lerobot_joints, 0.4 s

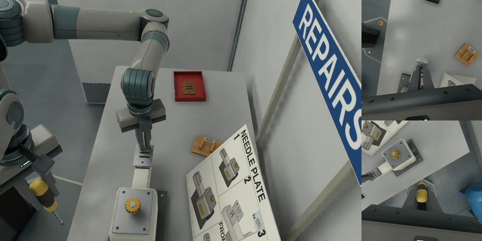R joints 98 36 -74 135 -70 100 -53, 397 -139 291, 0 0 -100, -42 -91 0, 29. L joints 75 39 -77 123 81 -99 -149, 498 162 124, 1 1 -100, 78 63 1, 8. Torso joints 668. Base. Camera 724 -343 870, -15 64 -75, 96 27 4
{"right_j1.pos": 98.3, "right_j2.pos": 36.3, "right_j3.pos": -73.9, "right_j4.pos": 135.4, "right_j5.pos": -70.4, "right_j6.pos": 99.7, "right_j7.pos": -53.2, "right_grip.pos": 23, "left_j1.pos": 74.8, "left_j2.pos": 39.1, "left_j3.pos": -77.2, "left_j4.pos": 122.8, "left_j5.pos": 81.0, "left_j6.pos": -99.3, "left_j7.pos": -149.2, "left_grip.pos": 6, "t1.pos": 668.1, "forward.pos": 0.0, "left.pos": 0.0, "turn_left.pos": 0.0}

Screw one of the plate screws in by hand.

{"right_j1.pos": 98.3, "right_j2.pos": 36.3, "right_j3.pos": -73.9, "right_j4.pos": 135.4, "right_j5.pos": -70.3, "right_j6.pos": 99.7, "right_j7.pos": -53.2, "right_grip.pos": 0, "left_j1.pos": 74.8, "left_j2.pos": 39.1, "left_j3.pos": -77.3, "left_j4.pos": 122.9, "left_j5.pos": 81.0, "left_j6.pos": -99.3, "left_j7.pos": -149.8, "left_grip.pos": 4, "t1.pos": 668.2, "forward.pos": 0.1, "left.pos": 0.0, "turn_left.pos": 0.0}
